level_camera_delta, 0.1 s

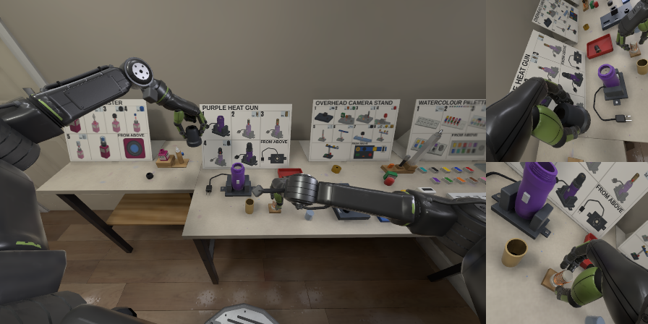R 121 496 352, 0 100 0, -3 0 100, 31, tips 15 24 124, 24 69 126, 6 70 126, -10 40 66, -21 39 59. L -177 299 499, 0 100 0, -89 0 -45, 35, tips 15 -21 124, 24 -70 125, 7 -72 125, -10 -43 55, -22 -42 51. Base. Camera 548, 0 66 76, 100 0 0

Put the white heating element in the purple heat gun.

R501500499500500500483t500510500i500491500m500492500r500500499l500500499 L500500500500500500485t503468490i497514497m499517493r500501500l500500500 B500500500
